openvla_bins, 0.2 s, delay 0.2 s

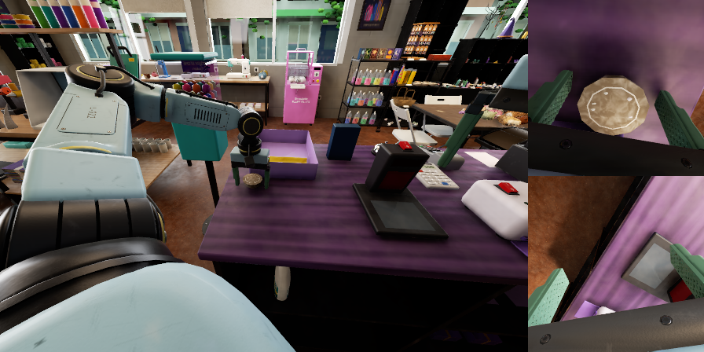R 297 0 221, 0 81 59, -65 -45 62, 110. L -41 24 617, 1 82 58, -98 -10 15, 89. Camera 399, 0 -81 -59

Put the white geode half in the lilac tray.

128 128 128 128 128 128 255 129 127 130 128 128 128 110
